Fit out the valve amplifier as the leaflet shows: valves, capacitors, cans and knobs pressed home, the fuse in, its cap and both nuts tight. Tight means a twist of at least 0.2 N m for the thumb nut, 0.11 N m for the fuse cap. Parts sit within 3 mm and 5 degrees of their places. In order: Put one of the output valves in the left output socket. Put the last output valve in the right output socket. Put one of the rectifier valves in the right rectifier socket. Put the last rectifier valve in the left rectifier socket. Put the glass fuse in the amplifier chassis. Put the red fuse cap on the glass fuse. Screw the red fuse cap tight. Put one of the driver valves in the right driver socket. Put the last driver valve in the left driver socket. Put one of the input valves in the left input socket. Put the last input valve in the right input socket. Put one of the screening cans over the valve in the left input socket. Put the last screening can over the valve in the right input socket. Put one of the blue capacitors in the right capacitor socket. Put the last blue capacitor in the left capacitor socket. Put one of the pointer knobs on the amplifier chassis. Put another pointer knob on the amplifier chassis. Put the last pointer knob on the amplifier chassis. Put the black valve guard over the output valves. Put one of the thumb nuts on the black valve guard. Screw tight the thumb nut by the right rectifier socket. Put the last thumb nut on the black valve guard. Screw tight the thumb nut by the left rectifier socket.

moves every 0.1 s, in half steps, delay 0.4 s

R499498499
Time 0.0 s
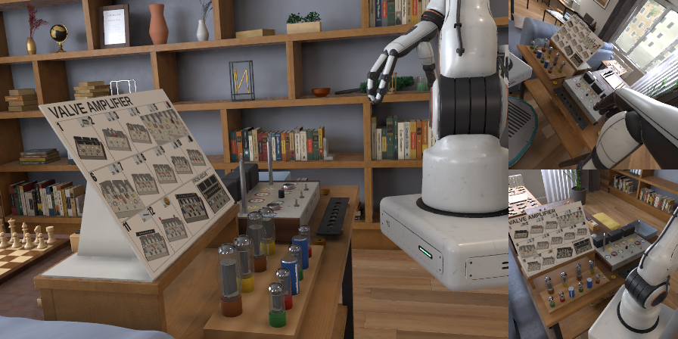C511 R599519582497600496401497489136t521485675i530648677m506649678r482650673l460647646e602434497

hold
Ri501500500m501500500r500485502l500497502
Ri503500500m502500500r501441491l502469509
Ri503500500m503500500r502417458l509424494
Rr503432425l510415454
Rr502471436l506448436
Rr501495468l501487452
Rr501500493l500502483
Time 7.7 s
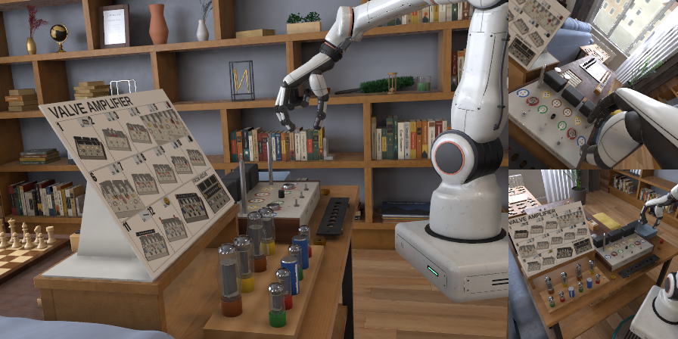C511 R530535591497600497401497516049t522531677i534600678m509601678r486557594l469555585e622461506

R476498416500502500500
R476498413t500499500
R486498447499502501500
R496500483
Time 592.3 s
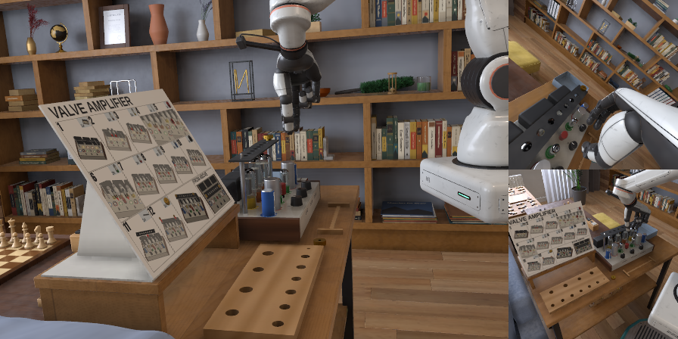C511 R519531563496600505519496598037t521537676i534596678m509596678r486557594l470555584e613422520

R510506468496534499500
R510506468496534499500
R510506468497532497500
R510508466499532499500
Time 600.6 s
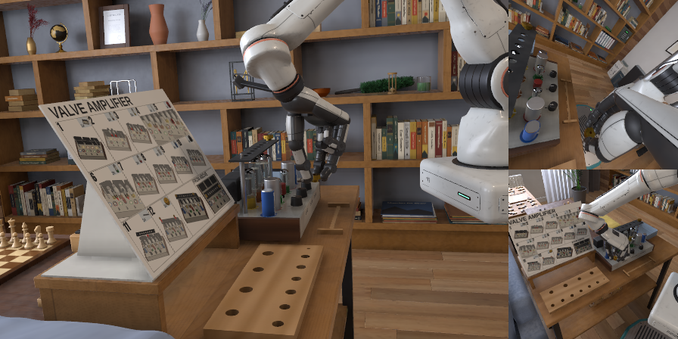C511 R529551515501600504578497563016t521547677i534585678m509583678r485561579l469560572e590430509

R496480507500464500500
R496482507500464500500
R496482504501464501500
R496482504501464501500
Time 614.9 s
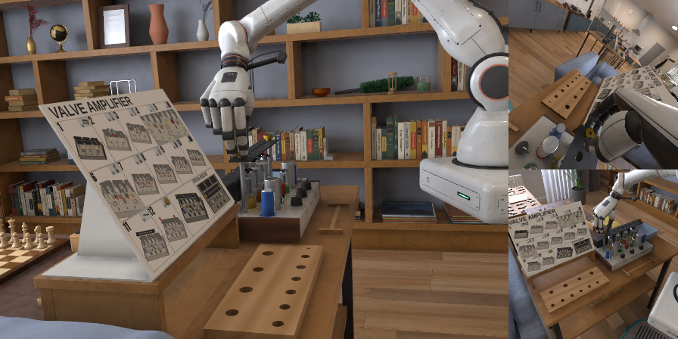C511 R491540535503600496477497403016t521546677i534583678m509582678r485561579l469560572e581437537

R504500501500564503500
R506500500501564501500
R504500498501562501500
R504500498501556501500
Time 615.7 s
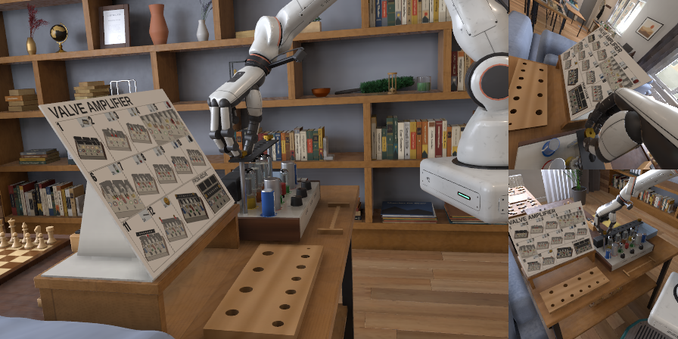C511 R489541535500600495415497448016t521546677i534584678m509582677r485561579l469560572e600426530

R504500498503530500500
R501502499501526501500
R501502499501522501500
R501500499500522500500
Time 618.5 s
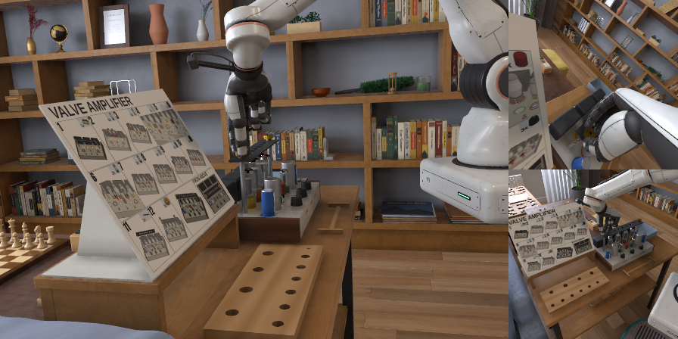C511 R488541539496600503494497600015t521546677i534583677m509582677r485561579l469560572e588431515

R499500501500564500500
R499500501497564500500
R499500501497562500500
R497500503500564500500
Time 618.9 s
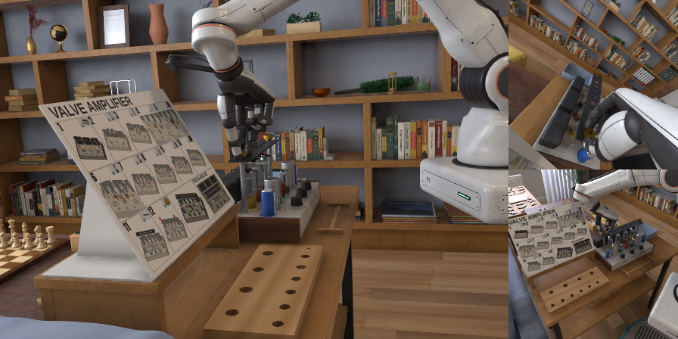C511 R489541540498600505547497588015t521546677i534583677m509582677r485561579l469560572e575439514

R500498503500562500500
R500498503499562501500
R499500504499562501500
R499498504497550500500
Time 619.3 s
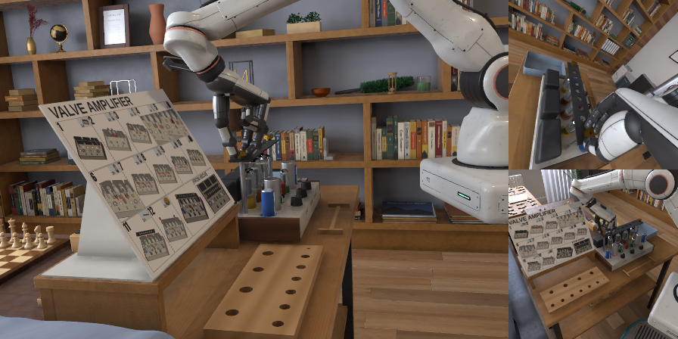C511 R490541540501600505583497556015t521546677i534583677m509582677r485561579l469560572e565448517

R500498503497536500500
R500498503499518501500
R502498504500506500500
hold
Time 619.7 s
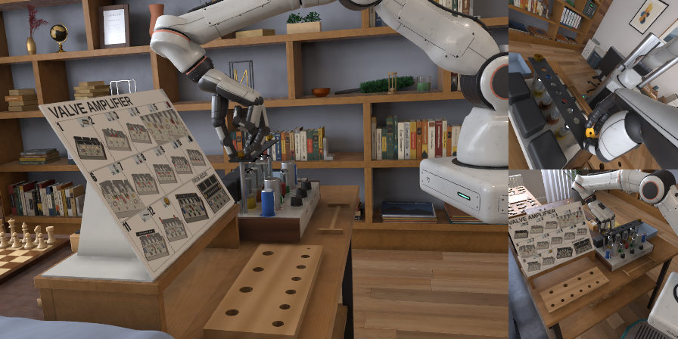C511 R491541539503600505599497512015t520546677i534583677m509582678r485561579l469560572e558456523

hold
hold
Rt507530490
hold
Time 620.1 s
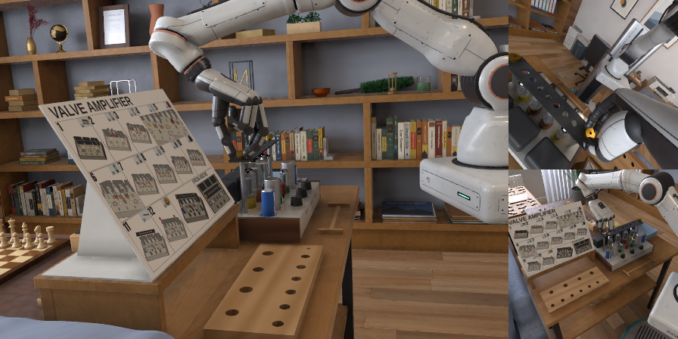C511 R491541539504600503600496495015t520546677i534583677m509582678r485561579l469560572e557458525

hold
hold
hold
hold
hold
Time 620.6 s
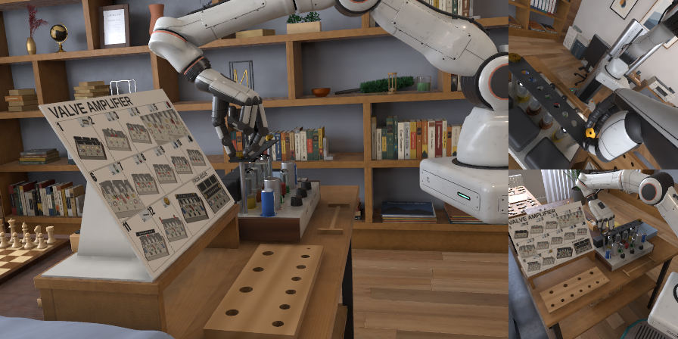C511 R491541539504600503600496495015t521546677i534583677m509582678r485561579l469560572e557458525

hold
hold
hold
hold
hold
hold
hold
hold
hold
hold
hold
hold
Rt505530489m500489495
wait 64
Rt504527491i496483494m499490496
Rt502512497i498492498m500495498
Rt500499500i501500500m501500500
R502500504i500501500m500501500
Rt500499500m500502500
Rt501499500i499502500
Rt501497500i500503500m500504500
Rt501492499i500511499m500512499r500498506l501498505
Rt500494499m500513499r500498505l500498504
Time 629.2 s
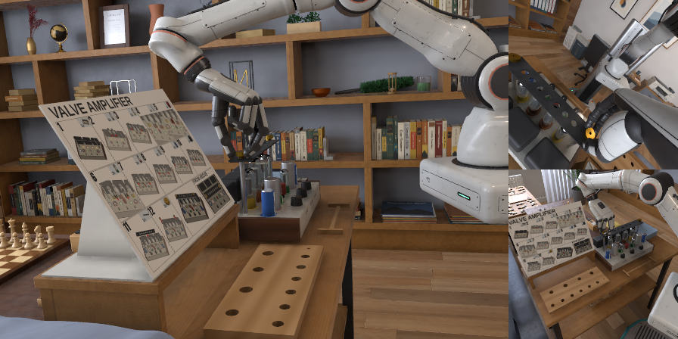C511 R491541539504600503600496495018t521544677i534585678m510583678r485561579l469560572e557458525

Rt500497500i500505500m500508500r500498510l501497508
R501498499m500500501l500499503
Rt500501500r500500505l501497505
Rr500500503l501498504
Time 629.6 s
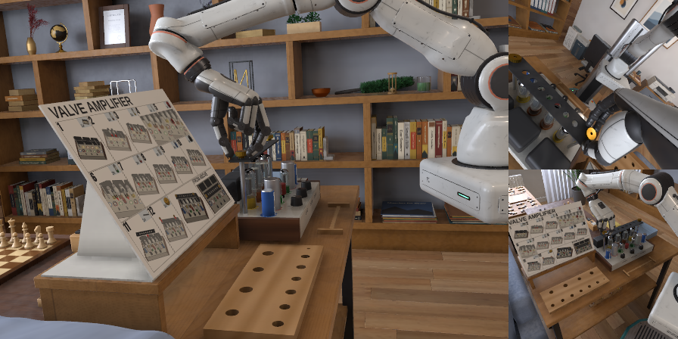C511 R491541540504600503600496495033t521539677i534593677m509593677r486559582l469558575e557458525

Rr500500503
Rl501500502
Rr500499502l500501502
hold
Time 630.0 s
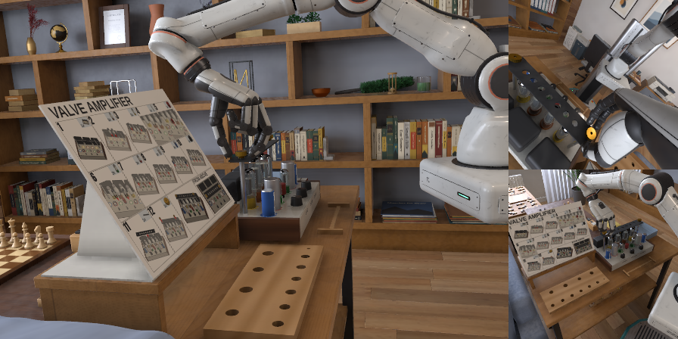C511 R491541540504600503600496495037t521538677i534595678m509596678r486558591l469555581e557458525

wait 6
R503498500499482501500
R503498500499462501500
R503498500501442501500
R503500500503426500500
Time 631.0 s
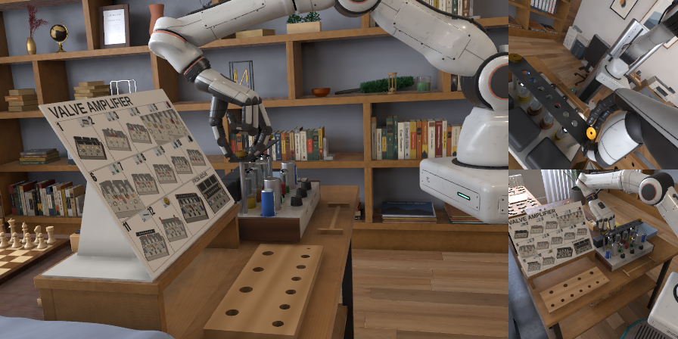C511 R491541539504600503600496495036t521538677i534595678m509595678r486557594l469555585e557458525

R503498497501418499500
R501498499500416500500
R503498500501416501500
R503496500501418501500
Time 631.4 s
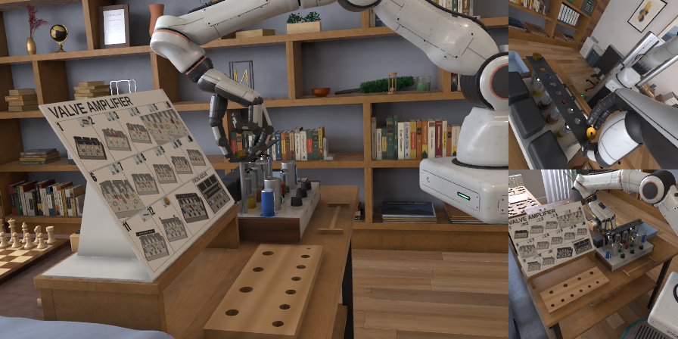C511 R491541540502600504597497522036t521538677i534595678m509595678r486557594l469555585e559455522

R503496500501418501500
R503496500501418501500
R503496500501418501500
R503498500501418501500
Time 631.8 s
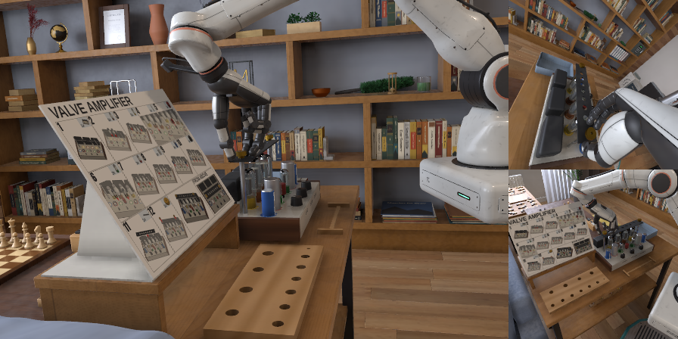C511 R489541540500600504565497576036t521538677i534595678m509595678r486557594l469555585e569444516

R503498500500418503500
R504496501500418503500
R504496501500418503500
R504496501500420503500
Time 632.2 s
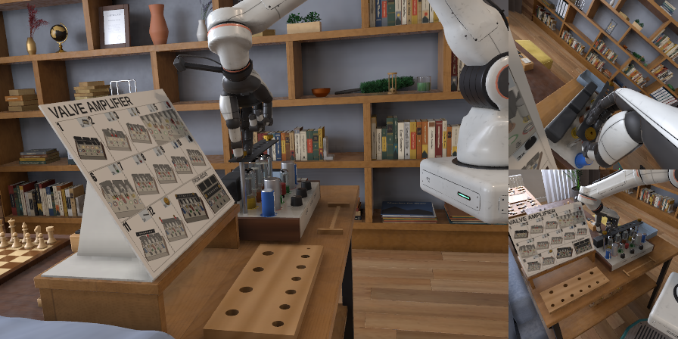C511 R487541539498600503507497600036t521538677i534595678m509595678r486557594l469555585e585433514

R504496501497430503500
R503496503497438503500
R501498501497446503500
R501498501499456501500
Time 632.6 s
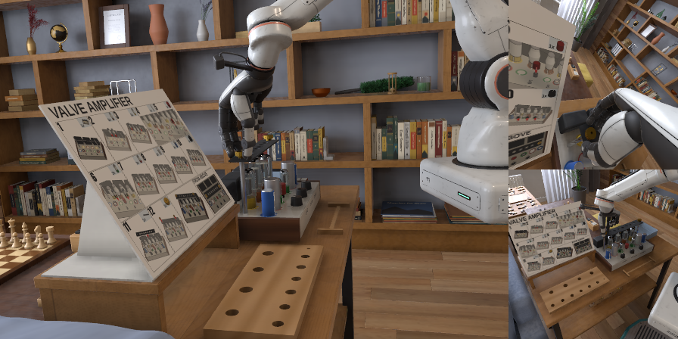C511 R487541538497600501453497588036t521538677i534595678m509595678r486557594l469555585e600425518

R502496504499462501500
R502496504497468503500
R500498503497472503500
R501498501499474501500
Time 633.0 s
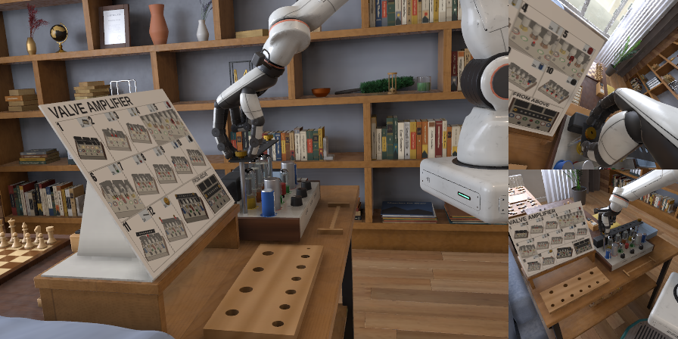C511 R487541536497600499413498549036t521538677i534595678m509595678r486557594l469555585e609423520

R502498504499476501500
R500498503499476501500
R501500501500474500500
R501500501499472499500
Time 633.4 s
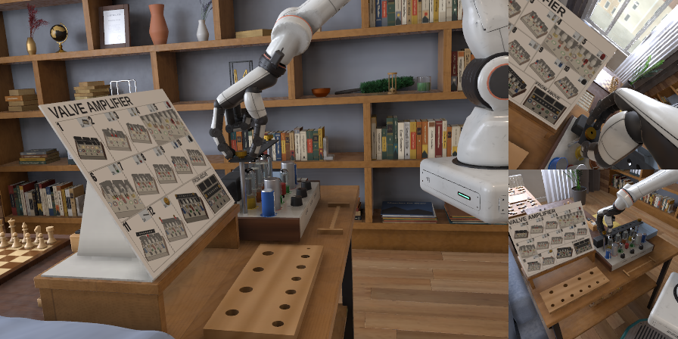C511 R487541536497600498403497524036t521538677i534595678m509595678r486557594l469555585e610423522

R501498501497470500500
R500496500497464500500
R501498501499460501500
R501498501499452501500
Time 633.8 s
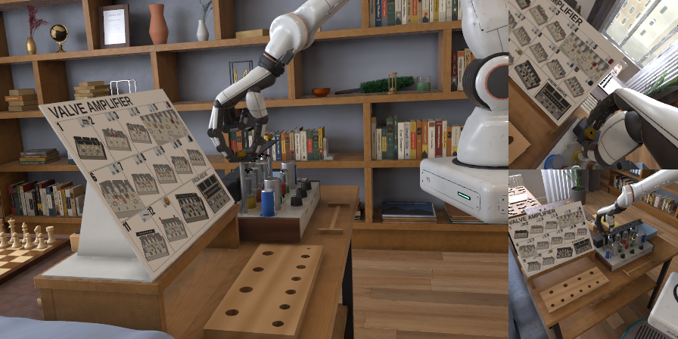C511 R488541536497600498400497507036t521538677i534595678m509595678r486557594l469555585e609423523

R501498501497442500500
R499500501497434500500
R500500503499424499500
R501500501497420497500
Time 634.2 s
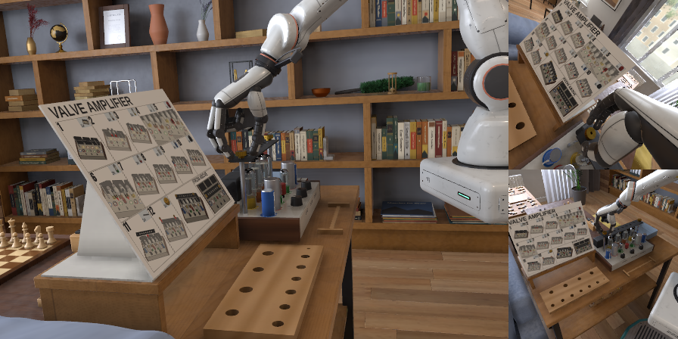C511 R488541535498600497403497477036t521538677i534595678m509595678r486557594l469555585e606424526

R501500501497418497500
R501500501498426496500
R503500503498444496500
R504500501498466496500
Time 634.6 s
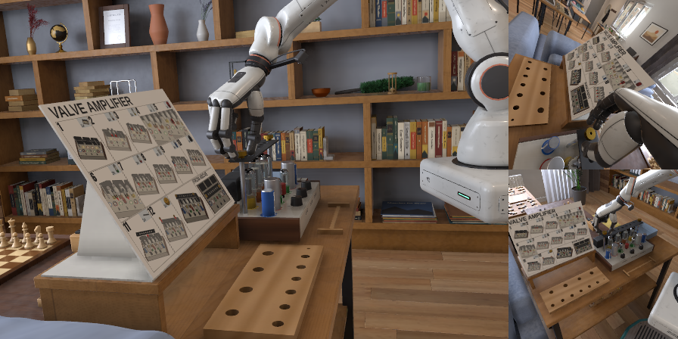C511 R489541535499600497426497433036t521538677i534595678m509595678r486557594l469555585e597428531

R504500501498486496500
hold
hold
hold
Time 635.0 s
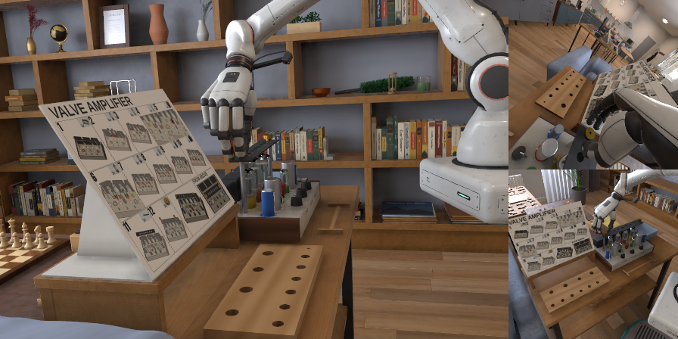C511 R490541535501600496472497404036t521538677i534595678m509595678r486557594l469555585e583435537

hold
hold
hold
hold
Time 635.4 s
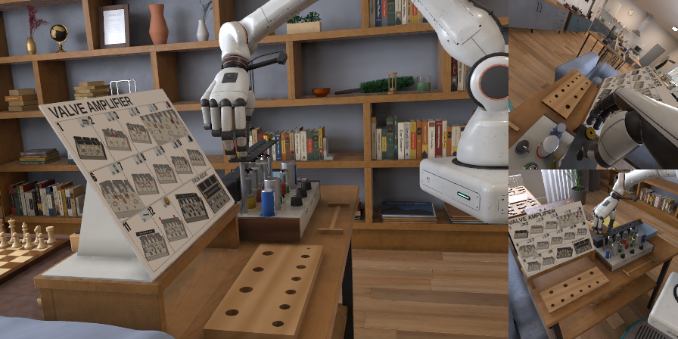C511 R491541535503600496478496402036t521538677i534595678m509595678r486557594l469555585e581437538

R504498498t500504500i500496500m500494500
hold
Rt500504500i500496500m500494500
Rt500504500i500496500m500494500
Rt500504500i500496500m500494500
Rt500504500i500496500m500494499
Rt500499500i500496500m500499499
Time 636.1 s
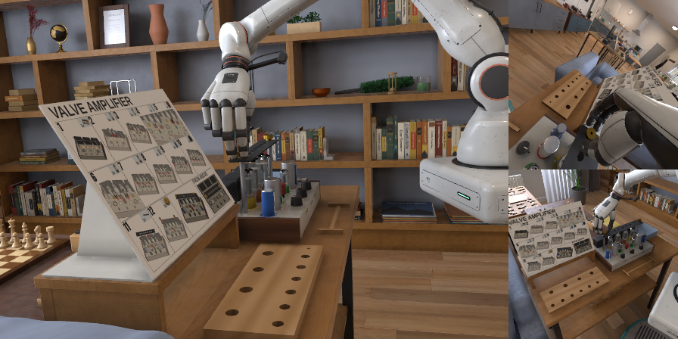C511 R491541535503600496478497403028t521541677i534592678m509590678r486557594l469555585e581437538

Ri500496500
Ri500495500
Rt500507498i499498499m500496498r500500499l501500499
Rt501518495i498494497m499491496r500500496l501501497
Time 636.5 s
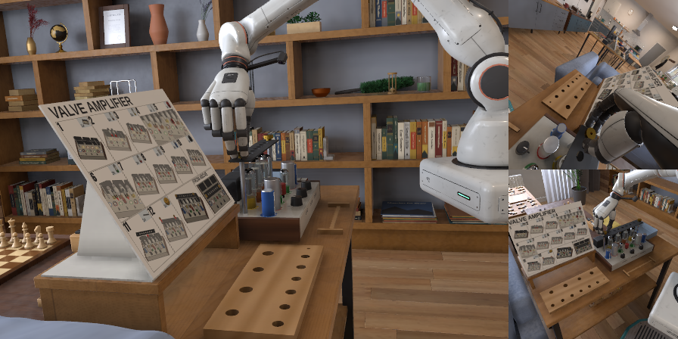C511 R491541535503600496478497403021t522544677i534587678m509586679r486557594l469555585e581437538

Rt502528491i498489495m499486494l501501496
Rt503529490i498486495m499485494r500500496l501501496
Rr500500496l501501496
Rt502527491r500500496
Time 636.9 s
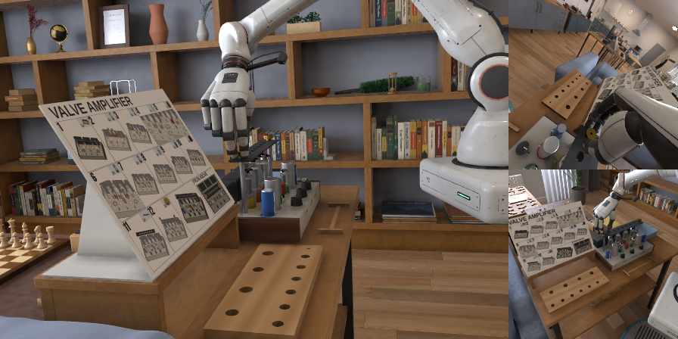C511 R491541535503600496478497403019t521545676i534585678m509586678r486557594l470555584e581437538

R500496500r500501496l500500497
Ri497488496r500501496l500500497
hold
Rr500501496l500501497
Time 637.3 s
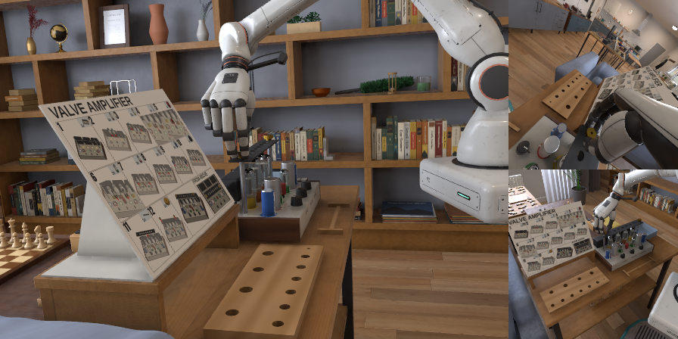C511 R491541535503600496478497403016t522547676i534584677m509585678r486557589l470557579e581437538

hold
R501496499501502501500
R501496499501514501500i498487495r499502498l500501498
R500496500500528500500
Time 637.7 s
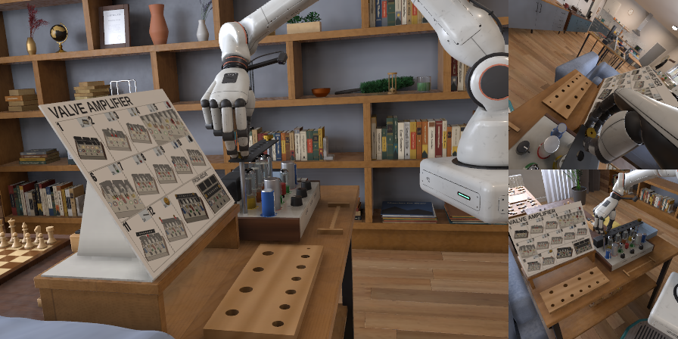C511 R491541535503600496478497403016t522547676i534584677m509585678r486558584l470557575e581437538

R500496500500544500500
R500496500500556503500i497488496r500502499
R501496499500562503500
R501496499501564501500
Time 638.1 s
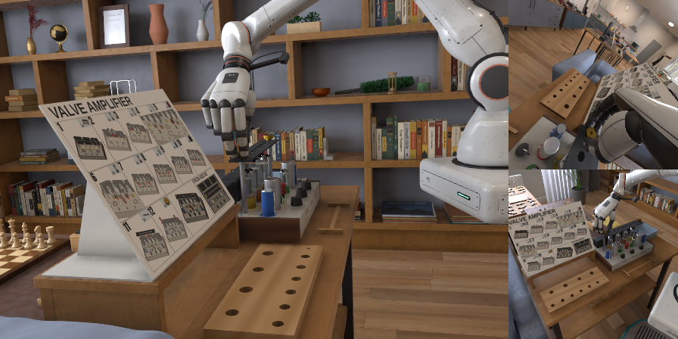C511 R491541535503600496471497404016t522547676i534584677m509584678r486559580l469559573e582436537

R501496499501562501500
R501496499502560504500
R501496501503558503500
R500496500503550503500
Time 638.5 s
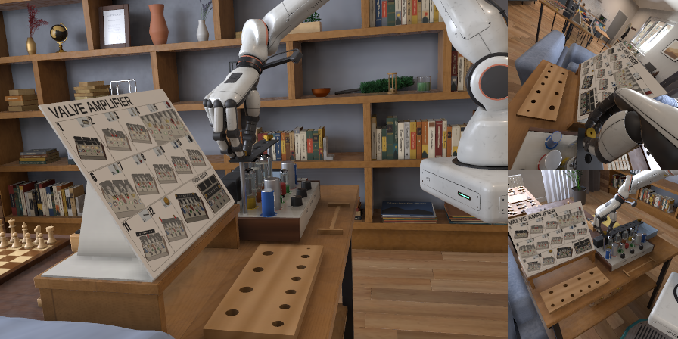C511 R490541535502600495433497426016t522547676i534584677m509584678r486561579l469559572e591430534

R500496500501544501500
R500498500501540501500
R500498500503534500500
R503498500503528500500
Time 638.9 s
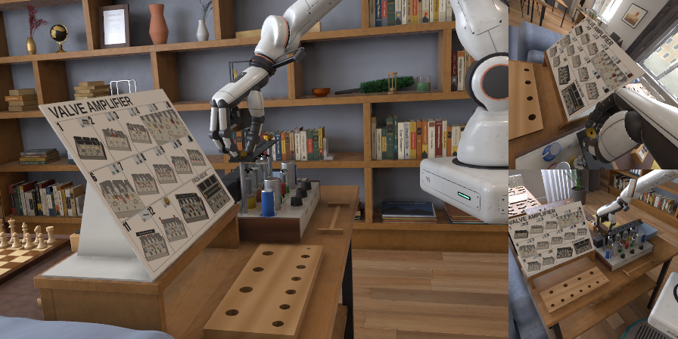C511 R489541535499600495407497463016t522547676i534584677m509584678r486561579l469559572e602425528

R501498501501524501500
R500498500501522501500
R500496500501522501500
R500498500501520499500t501528490
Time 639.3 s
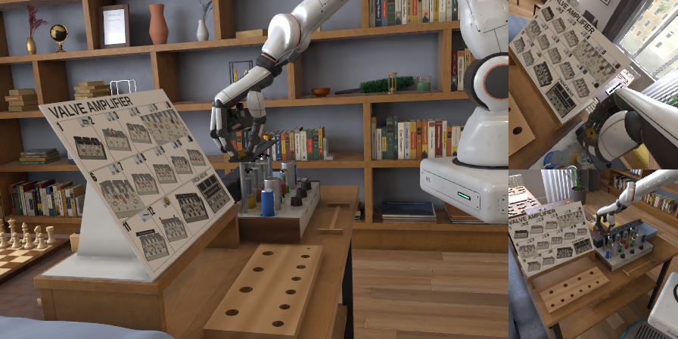C511 R488541535498600496400497492016t522547676i534584677m509584678r486561579l469559572e608423525

R501498501501518499500
R501498501500518500500
R501498501500518500500
R501498501501520499500
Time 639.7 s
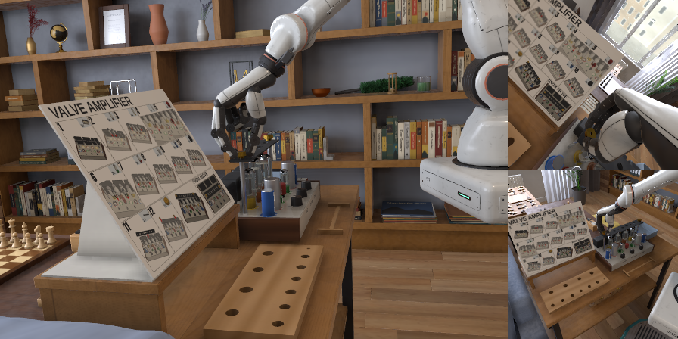C511 R488541535496600496400496509016t522547676i534584677m509584678r486561579l469559572e610423523

R501498501501522499500
R501498501500522500500
R501498501500524500500
R503498500501530499500
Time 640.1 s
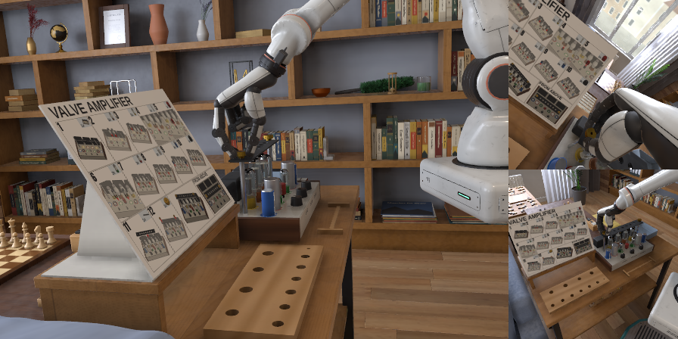C511 R487541536496600497403497523016t521547676i534584677m509584678r486561579l469559572e610423522

R501498501501536499500
R501498501503544500500
R501498501501554501500
R501498501500560500500
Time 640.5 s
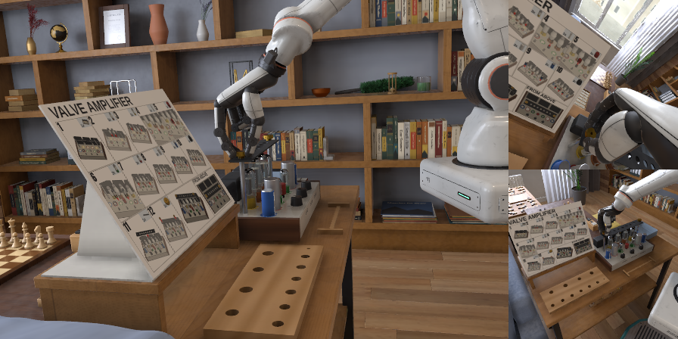C511 R487541536496600497407497538016t521547676i534584677m509584678r486561579l469559572e610423521

R501498501501562499500
R501498501501562499500
R503498500501562499500
R501498501500560497500
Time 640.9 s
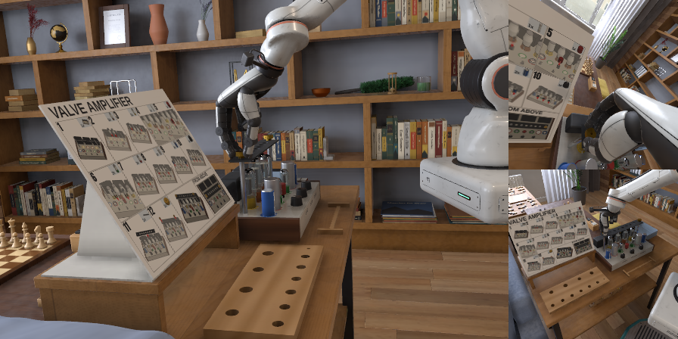C511 R487541537494600499430497571016t521547676i534584677m509584678r486561579l469559572e607423519

R501498501500562497500
R501498501499562499500
R501498501499562499500
R501498501500562497500
